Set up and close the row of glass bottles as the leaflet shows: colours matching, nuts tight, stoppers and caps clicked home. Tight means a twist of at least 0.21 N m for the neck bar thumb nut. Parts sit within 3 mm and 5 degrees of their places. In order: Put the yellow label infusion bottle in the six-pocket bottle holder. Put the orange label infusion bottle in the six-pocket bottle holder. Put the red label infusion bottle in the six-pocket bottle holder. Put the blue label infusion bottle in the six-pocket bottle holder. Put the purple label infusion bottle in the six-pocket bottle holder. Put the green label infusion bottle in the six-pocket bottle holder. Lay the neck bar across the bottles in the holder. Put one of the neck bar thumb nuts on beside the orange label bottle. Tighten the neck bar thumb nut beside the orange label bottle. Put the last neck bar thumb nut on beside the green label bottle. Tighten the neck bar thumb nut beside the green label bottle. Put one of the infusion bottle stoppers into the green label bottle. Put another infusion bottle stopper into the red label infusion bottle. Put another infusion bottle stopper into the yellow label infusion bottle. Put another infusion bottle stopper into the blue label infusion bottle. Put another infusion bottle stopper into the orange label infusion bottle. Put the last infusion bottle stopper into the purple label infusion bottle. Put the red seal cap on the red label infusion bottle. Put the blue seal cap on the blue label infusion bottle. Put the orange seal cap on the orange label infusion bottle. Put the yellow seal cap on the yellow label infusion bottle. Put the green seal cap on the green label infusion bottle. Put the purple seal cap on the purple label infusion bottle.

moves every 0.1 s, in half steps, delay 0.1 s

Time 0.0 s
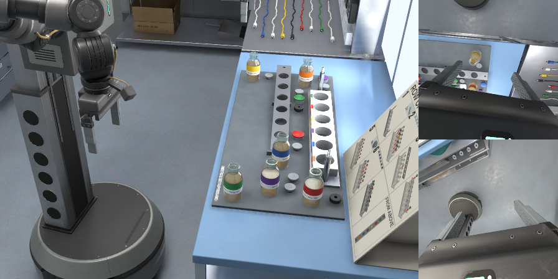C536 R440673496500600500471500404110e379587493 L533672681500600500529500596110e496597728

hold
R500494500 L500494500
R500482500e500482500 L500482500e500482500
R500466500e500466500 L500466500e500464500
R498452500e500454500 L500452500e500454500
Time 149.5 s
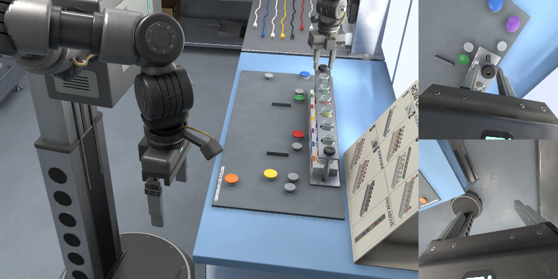C536 R484653418500600500472500404110e423567414 L595701636500600500598500522039e543612661

L498500500500386500500e500496500
L500498500498386500500e500494498
L498500502498386500500
L500498500500388500500e500502500
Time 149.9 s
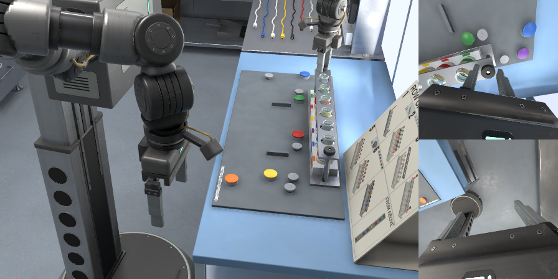C536 R483653418500600500472500404110e423567415 L595701636500600500549500587039e543611661

L500500500500388500500
L502500500500388500500e502498498
L500502500500388500500
L500498498500412500500
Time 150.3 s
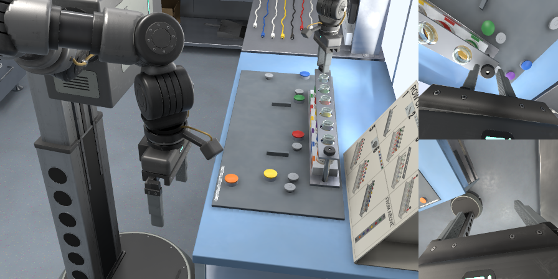C536 R483653418500600500472500404110e423567415 L595701636500600500480500598039e543612661

L498500500500456500500
L500500502
hold
hold
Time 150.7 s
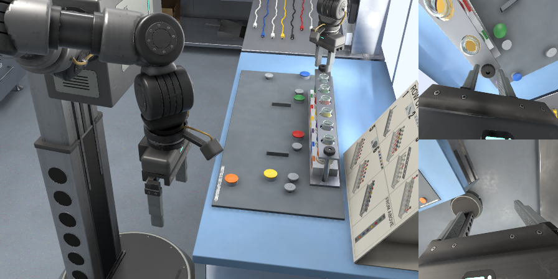C536 R483653418500600500472500404110e423567414 L595701636500600500442500582039e543613661

L500498500500500500481
hold
L500500500
hold
hold
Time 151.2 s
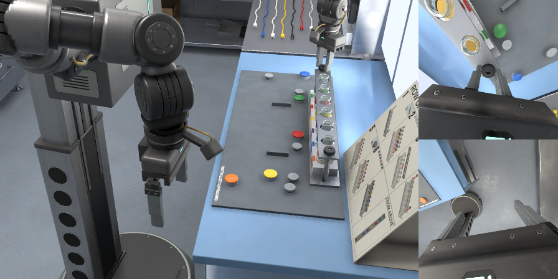C536 R483653418500600500472500404110e423567414 L595700636500600500442500582028e543613661

hold
L498500500500526500500e500488498
L498500500500570500500
L498500500500602500500
L498500500500610500500
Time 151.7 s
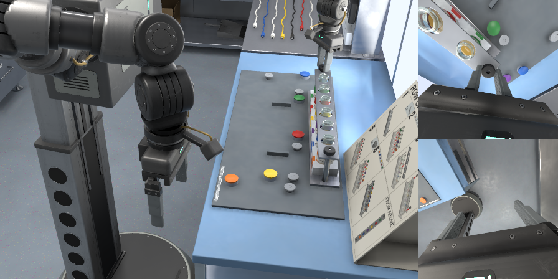C536 R484653418500600500472500404110e423567414 L595701636500600500472500596028e543612661

L498500500500612500500e501482494
L498500500500612500500
L498500500500612500500
L498500502500612500500
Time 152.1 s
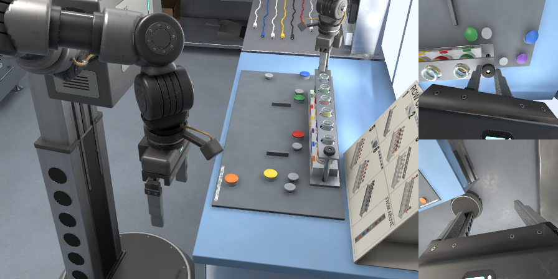C536 R484653418500600500472500404110e423567414 L595701636501600500552500585028e543608660

L498500502500614500500e502496496
L498500502502614500500e500502500
L498500502502612500500e502506498
L500500502502612500500
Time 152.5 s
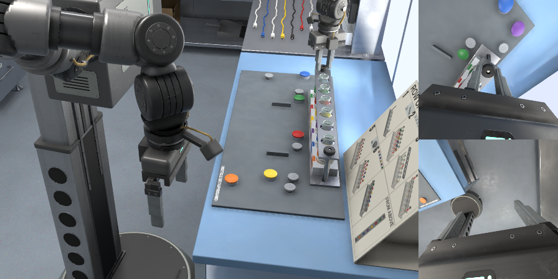C536 R484653418500600500472500404110e423567414 L595701635500600500598500519028e543607660

L500502502502614500500e500500500
L500502502502614500500
L500502502500612500500e500500500
L500502502500612500500
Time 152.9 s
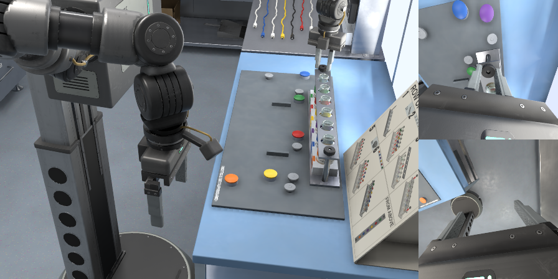C536 R483653418500600500472500404110e423567415 L595701635500600500586500448028e543607659

L500502502500614500500e498504504
L500502502500614500500
L500502502502612500500e502504498
L500502502502612500500e500508502
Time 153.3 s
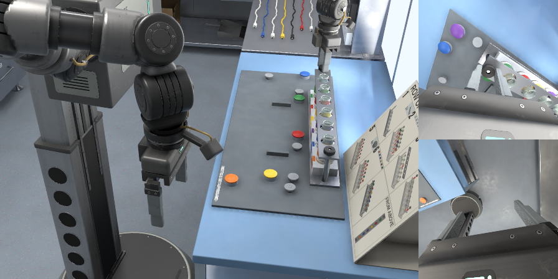C536 R483653418500600500472500404110e423567415 L595701636500600500510500400028e543607659

L500502502500614500500
L500502502500614500500e500500500
L500502500500614500500
L500502500500612500500e500500500
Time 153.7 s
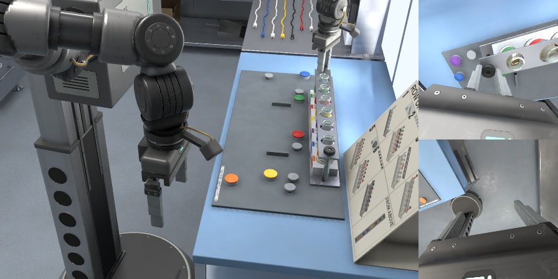C536 R483653418500600500472500404110e423567414 L595701636500600500433500426028e543607659

L500502500500614500500e498504504
L500502500500614500500e500508502
L500502500500614500500
L500502500500612500500
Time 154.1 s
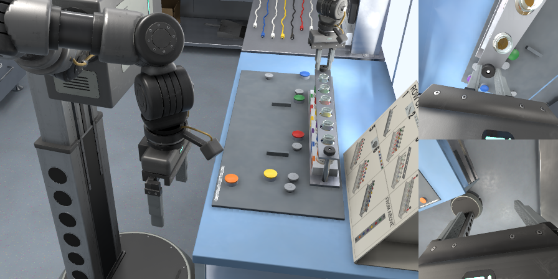C536 R483653418500600500472500404110e423567415 L595701636500600500400500500028e543607659

L500502500500588500500
L500502500500544500500
hold
hold
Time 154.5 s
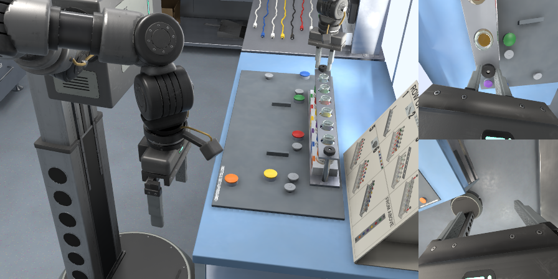C536 R483653418500600500472500404110e423567415 L595701636500600500413500549028e544605658

L500502500500498498515
L500502500500498498511
hold
hold
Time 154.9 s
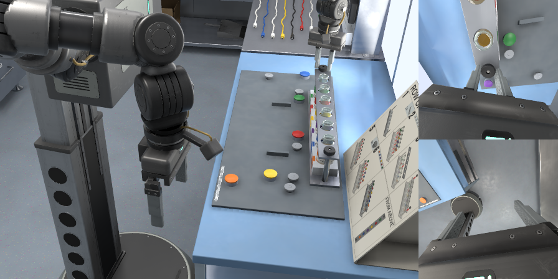C536 R483653418500600500472500404110e423567415 L595701636500600500413500549038e544605658

L500498500500492500500
L500498500500454500500
L500498498500412500500
L500500500500392500500
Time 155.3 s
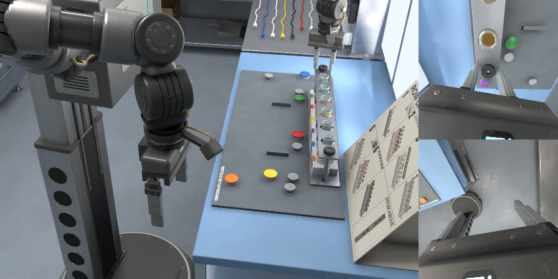C536 R483653418500600500472500404110e423567415 L595701636500600500407500536039e544606659

L500500502500388500500
L500500502500388500500
L500500500500386500500
L498500498500388500500
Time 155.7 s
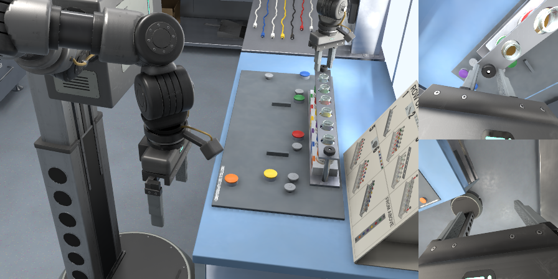C536 R484653418500600500472500404110e423567415 L595701636500600500415500448039e543610660

L500500498500386500500e500506502
L500500502500388500500e500496500
L500500500500388500500e500494500
L500500500500386500500
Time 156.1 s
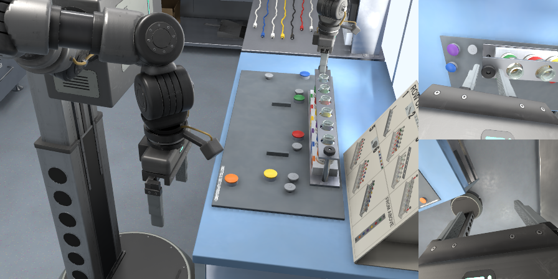C536 R484653418500600500472500404110e423567414 L595701636500600500481500402039e543612660

L500500500500386500500e500500500
L500500502500388500500
L500498500500386500500e500496500
L498500500500386500500
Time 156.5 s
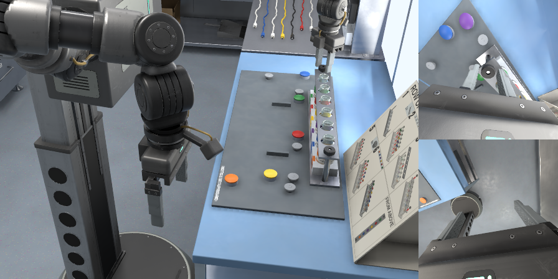C536 R483653418500600500472500404110e423567414 L595701636500600500560500420039e543612661

L500500498500388500500e500496500
L500500500500386500500
L500498500500388500500e500494500
L498500502500388500500
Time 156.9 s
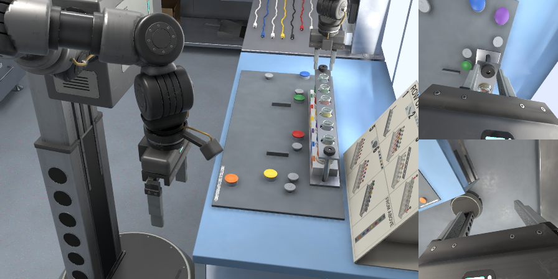C536 R483653418500600500472500404110e423567414 L595701636500600500600500491039e543612661

L500500500500386500500e500494500
L500502500500386500500
L500498498500388500500e500494500
L498500500500386500500
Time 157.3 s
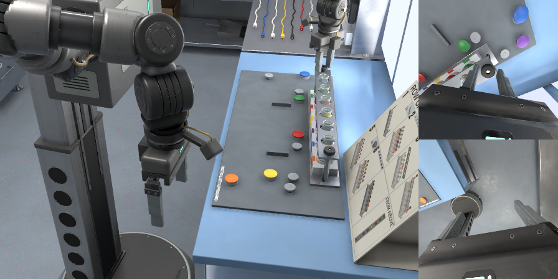C536 R483653418500600500472500404110e423567415 L595701636500600500574500568039e543612661

L500498500498388500500e500498498
L498502502498388500500
L500498500500388500500e500502500
L500500502500386500500e500498500
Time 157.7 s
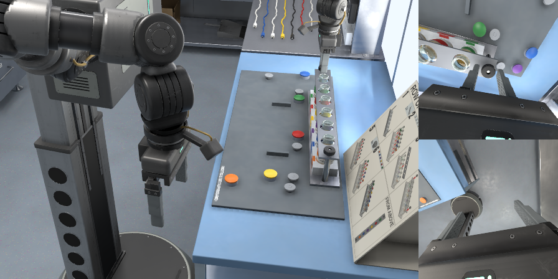C536 R483653418500600500472500404110e423567415 L595701636500600500511500599039e543612661

L502498498500394500500
L500500500500432500500
L500500500500476500500
hold
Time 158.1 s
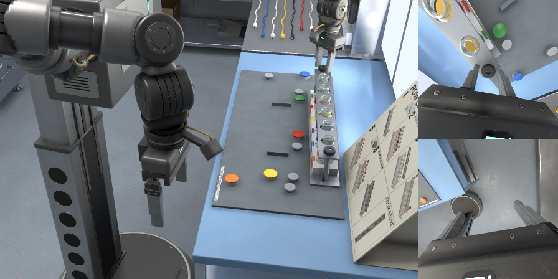C536 R483653418500600500472500404110e423567415 L595701636500600500443500582039e543613661

L498500500
hold
L500500500500500500481
hold
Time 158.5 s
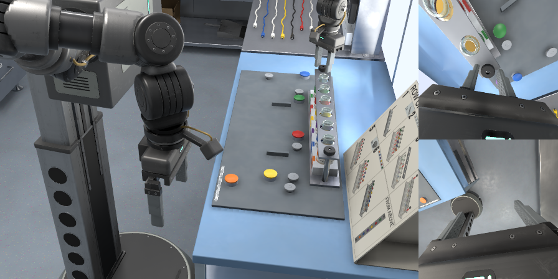C536 R483653418500600500472500404110e423567415 L595701636500600500443500582039e543613661

hold
hold
L498500500500508500500
L498500500500544500500
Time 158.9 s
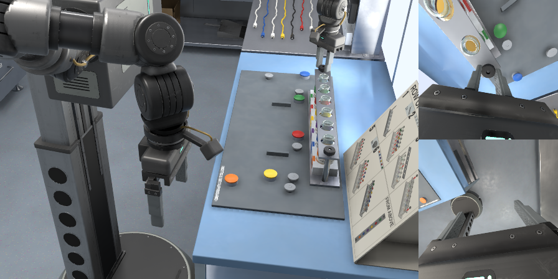C536 R483653418500600500472500404110e423567415 L595701636500600500443500582028e543613661

L498500500500584500500e500484498
L498500500500606500500
L498500500500610500500
L498500500500608500500
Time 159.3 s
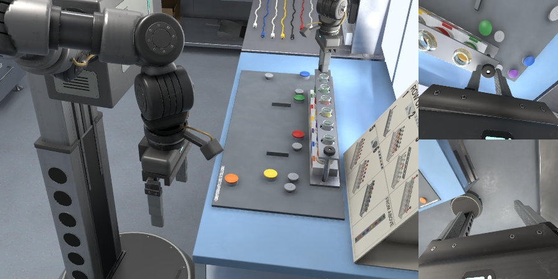C536 R483653418500600500472500404110e423567415 L595701636500600500500500600028e543611660

L498500500500610500500e503478490
L498500500500610500500
L500500502502610500500e502494496
L500500502502608500500
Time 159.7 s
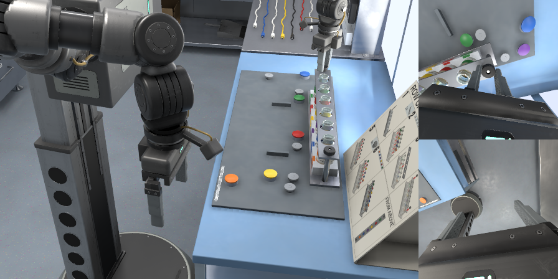C536 R483653418500600500472500404110e423567414 L595701636500600499572500569028e543607659

L500500502500608500500e500500500
L500500502500608500500e500508502
L500500502502610500500
L500500502500610500500e500500500
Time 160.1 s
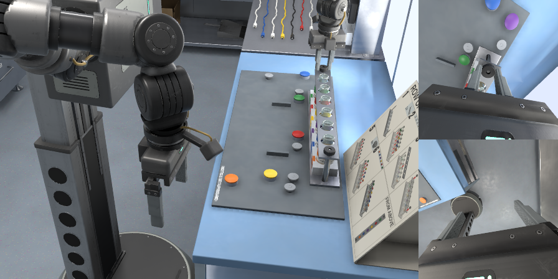C536 R483653418500600500472500404110e423567414 L595701635500600500600500506028e544608659

L500500502500608500500
L500500502500608500500e500500500
L500500502500610498500
L500500502500608498500e500500500
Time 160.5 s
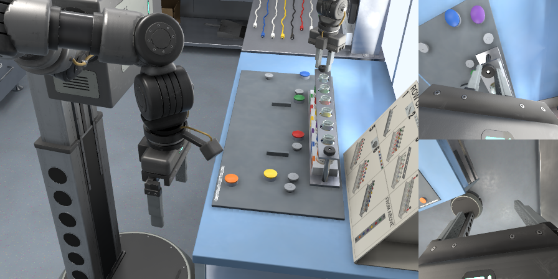C536 R483653418500600500472500404110e423567414 L595701636500600500566500425028e544607659

L500500502502608500500e498504504
L500500502500608500500
L500500502500610500500e500500500
L500500502500610498500
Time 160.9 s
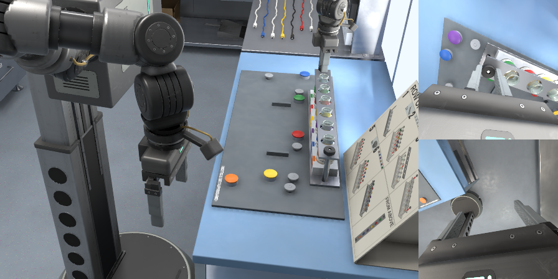C536 R483653418500600500472500404110e423567414 L595701636500600500493500400028e544607659

L500500500500610498500e500498500
L500500500500610500500e500500500
L500500500500610500500e500508502
L500500500500612500500
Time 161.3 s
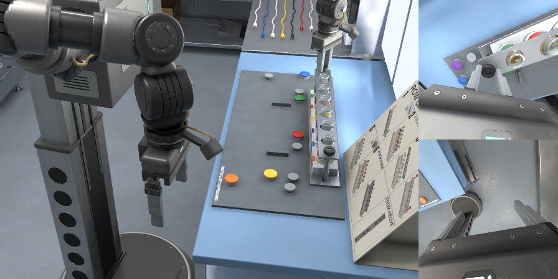C536 R483653418500600500472500404110e423567415 L595701636500600500431500428029e543607659

L500500500500612500500e502496496
L500500500502614500500
L500500500500606500500
L500500500500568500500
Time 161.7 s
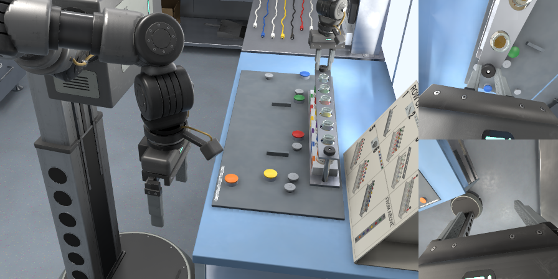C536 R484653418500600500472500404110e423567414 L595701636500600500400500510029e544607659

L500500500500528500500
hold
hold
L500500500500500500514
hold
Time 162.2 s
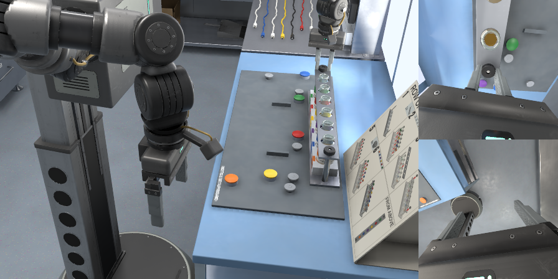C536 R483653418500600500472500404110e423567415 L595701636500600500404500530028e544605658

hold
hold
L500498500
L498488500
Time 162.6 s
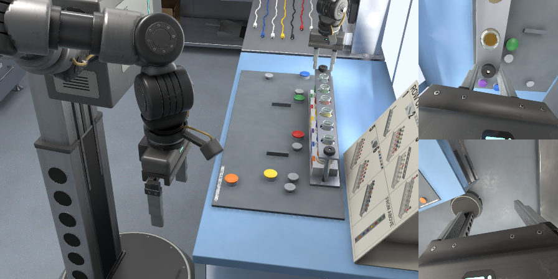C536 R483653418500600500472500404110e423567415 L595701636500600500404500530042e544605658

L500476500
L502462504500498500500
L505458509500492500500
L512470521500482500500
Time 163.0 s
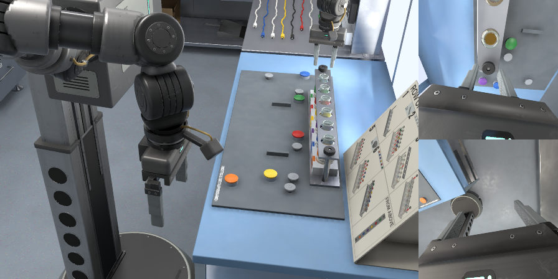C536 R483653418500600500472500404110e423567415 L595697636500600500404500529042e543603659

L516492532500474500500
L523512542500468500500
L525524545500466500500
L520542536500472500500
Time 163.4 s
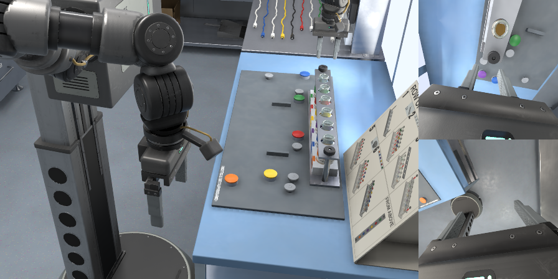C536 R483653418500600500472500404110e423567415 L599694642500600500401500512042e543603659

L515560523500480500500
L507578509
L502588504
L500576502
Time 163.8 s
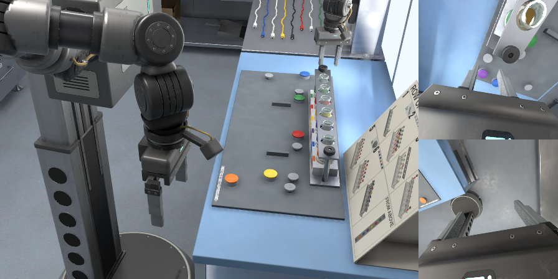C536 R483653418500600500472500404110e423567415 L602706647500600499400500497042e545612656

L500554500
L498534500
L498518500
L500508500
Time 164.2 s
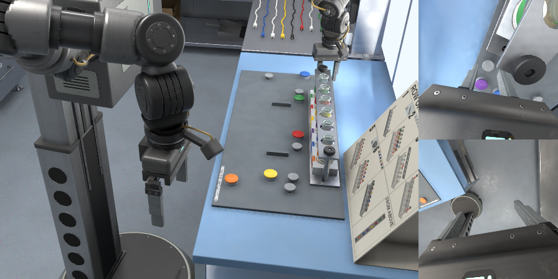C536 R484653418500600500472500404110e423567414 L602719648500600500400500497042e546620654

hold
L500502500
hold
hold
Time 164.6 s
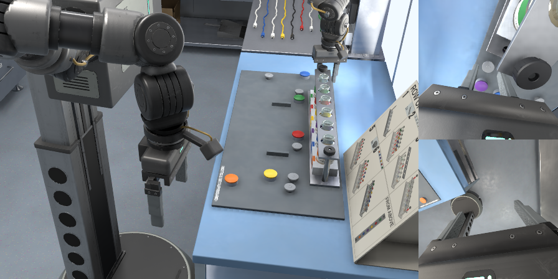C536 R484653418500600500472500404110e423567415 L602720648500600500400500497042e546621654

hold
L500506500
L500516500
L500522500
L500520500
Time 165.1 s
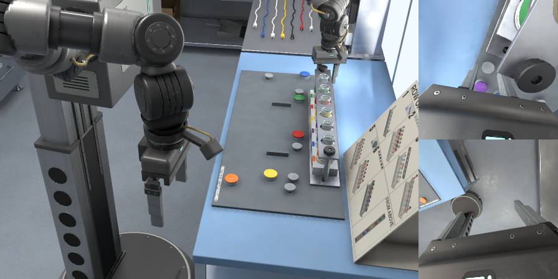C536 R483653418500600500472500404110e423567415 L602721648500600500400500497042e547623653

hold
hold
L500500500
hold
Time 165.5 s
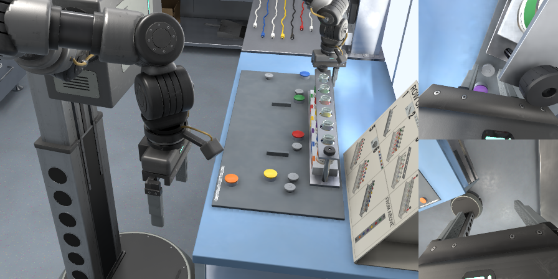C536 R484653418500600500472500404110e423567415 L602724648500600500400500497042e547624652

L500500500500498500477
hold
hold
hold
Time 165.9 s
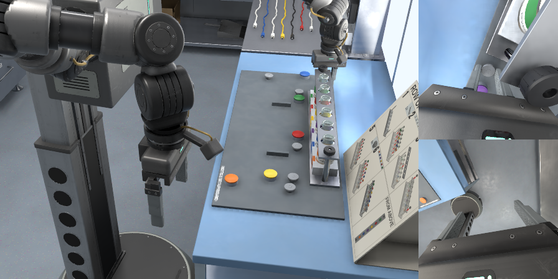C536 R484653418500600500472500404110e423567415 L602724648500600500400500496029e547625652

L498498500
L500488500
L500474500
L500450500
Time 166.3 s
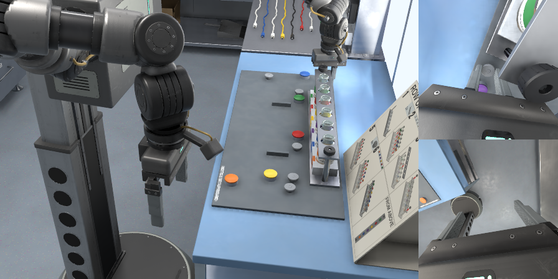C536 R484653418500600500472500404110e423567415 L602723648500600500400500496029e547624653

L498426500
L498406500
L498398498
L495404489500502500500
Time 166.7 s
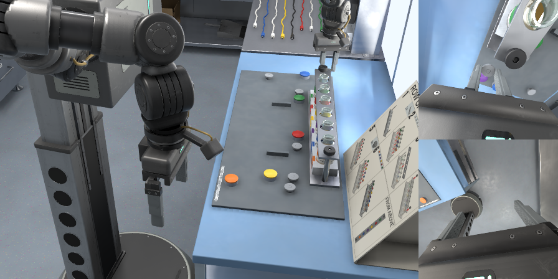C536 R483653418500600500472500404110e423567415 L602706648500600500400500496029e545614657

L491416471500506502500
L482438444500512502500
L475456418500516500500
L469476405500516500500
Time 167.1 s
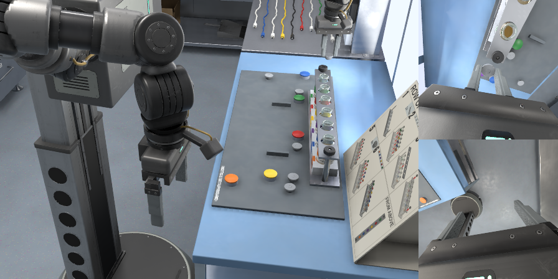C536 R483653418500600500472500404110e423567415 L599690639500600500400500502029e543602658

L469492407500516502500
L476510428500514502500
L485522457500508500500
L494524481
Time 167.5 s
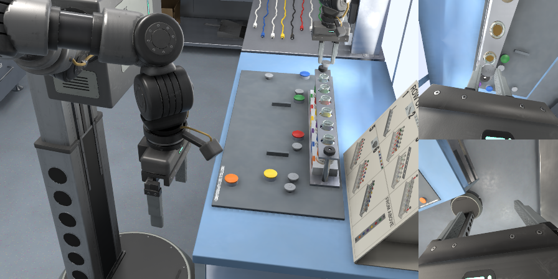C536 R483653417500600500472500404110e423567415 L593689622500600500401500513029e545599654

L498518496
L500510500
hold
hold
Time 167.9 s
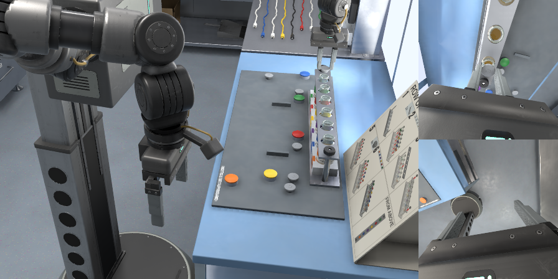C536 R484652418500600500472500404110e423567415 L593693621500600500401500513029e545601653

hold
hold
hold
L498510504
L498518504
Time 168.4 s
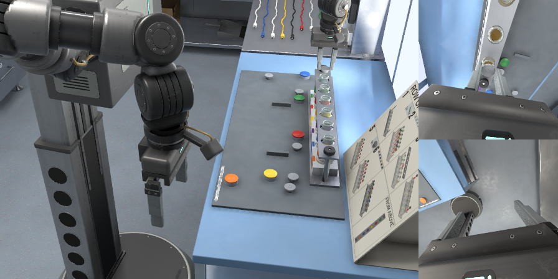C536 R483653418500600500472500404110e423567415 L593693620500600500401500514029e545602653

L498518502
L500514500
L500510500
L500510500
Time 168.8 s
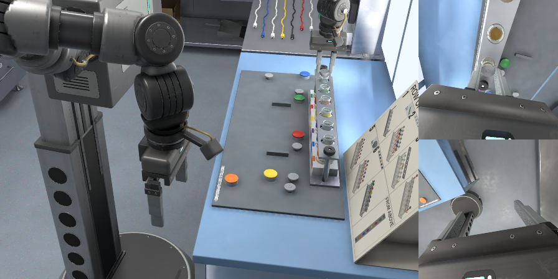C536 R484653418500600500472500404110e423567415 L593696621500600500401500513029e546604653

L500510500
L500512500
L500514502
L500514502
